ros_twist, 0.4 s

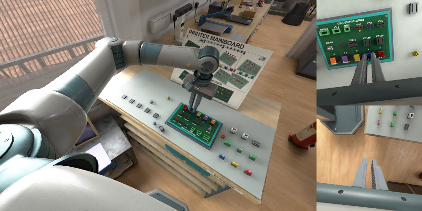R 343 -340 1087, 0 0 -100, 99 -16 0, 13. L 559 67 906, 0 0 -100, 16 99 0, 11. Base. Camera 123 32 1425, 56 28 -78, 45 -90 0

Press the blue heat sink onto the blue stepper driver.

right_twist: {linear: {x: 0.000, y: 0.000, z: 0.000}, angular: {x: 0.00, y: 0.00, z: 0.00}}
right_gripper: {position: 0.013}
left_twist: {linear: {x: -0.002, y: -0.001, z: -0.019}, angular: {x: 0.00, y: 0.00, z: 0.00}}
left_gripper: {position: 0.000}
cmd_vel: {linear: {x: 0.000, y: 0.000}, angular: {z: 0.000}}
